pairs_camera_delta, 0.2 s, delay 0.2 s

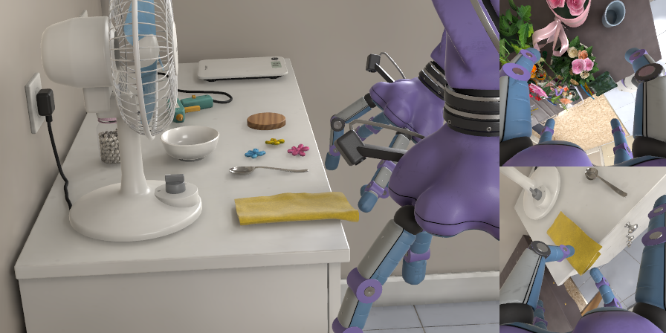R 160 12 1300, -62 72 32, 78 60 18, 50, tips 0 -35 179, 144 0 159, 0 35 179, -146 0 157. L 181 135 686, 4 93 37, -24 -35 90, 195, tips 0 110 179, 110 0 179, 0 -110 179, -110 0 179. Camera 1376, -4 -93 -37

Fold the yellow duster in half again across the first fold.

R: position x=+7 y=+28 z=+9 rotation rx=+1.6 ry=-8.5 rz=-0.3 thumb thumb_x=+0 thumb_y=+0 thumb_z=+0 index index_x=+2 index_y=+0 index_z=-2 middle middle_x=+0 middle_y=+0 middle_z=+1 ring ring_x=-1 ring_y=+0 ring_z=+1 | L: position x=+0 y=+0 z=+0
